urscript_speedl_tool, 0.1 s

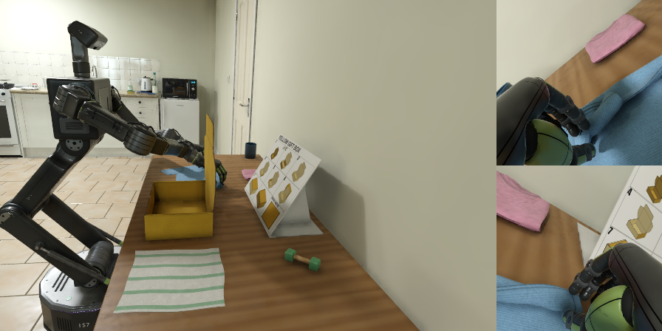R -112 478 1307, 34 94 7, 94 -34 -3, 17, tips 15 30 124, 21 62 126, 4 63 125, -13 63 122, -29 66 110. L -221 474 1527, 35 94 7, -92 35 -18, 15, tips 15 -31 125, 21 -61 127, 4 -61 126, -13 -62 122, -29 -64 110. Base. Camera 511, 2 29 96, 100 -5 0

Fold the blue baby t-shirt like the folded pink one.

speedl(in_tool([-0.012, -0.074, -0.015, 0.84, -0.19, 0.00]), a=5) # right
rq_move(178) # right
set_thumb([0.000, 0.000, 0.000]) # right
set_index([0.000, -0.010, -0.007]) # right
set_middle([0.000, 0.000, 0.000]) # right
set_ring([-0.002, 0.023, 0.002]) # right
set_little([0.000, 0.000, 0.000]) # right
speedl(in_tool([0.008, 0.093, -0.018, -0.89, 0.02, 0.03]), a=5) # left
rq_move(184) # left
set_thumb([0.000, -0.006, -0.010]) # left
set_index([0.000, 0.000, 0.000]) # left
set_middle([0.002, -0.010, 0.002]) # left
set_ring([-0.002, -0.020, 0.002]) # left
set_little([0.002, -0.019, -0.005]) # left
set_base([0.000, 0.000, 0.00])
